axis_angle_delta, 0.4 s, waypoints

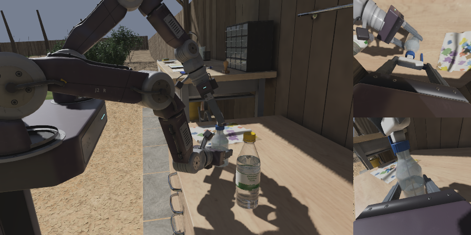R 555 208 50, 63 73 -26, 76 -65 0, 64. L 549 211 190, 42 -9 -90, 20 98 0, 89. Camera 290 -627 452, 11 95 -29, 99 -13 -5

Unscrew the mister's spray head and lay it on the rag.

right position: 0.0 0.1 0.0; rotation: -0.20 -0.30 0.93 0.2; gripper: 5.4
left position: -0.2 -0.1 0.0; rotation: 0.01 0.00 1.00 8.3; gripper: 7.9
